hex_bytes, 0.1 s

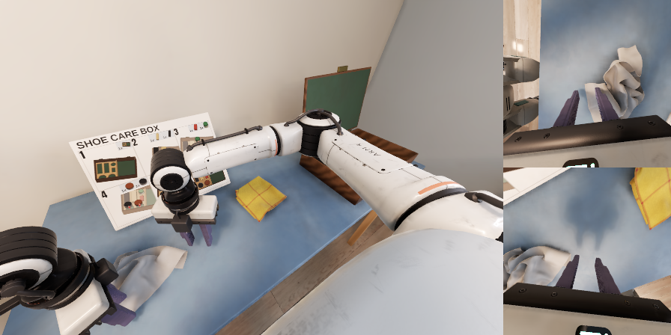R -143 453 227, 0 100 1, 100 0 -2, 39. L -284 476 84, 0 100 0, -77 0 64, 40. Base. Head -32 40. Camera 519, 0 64 77, 100 0 0

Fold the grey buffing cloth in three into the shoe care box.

800800800800800800B1181180186D800800800AF8800800800800800
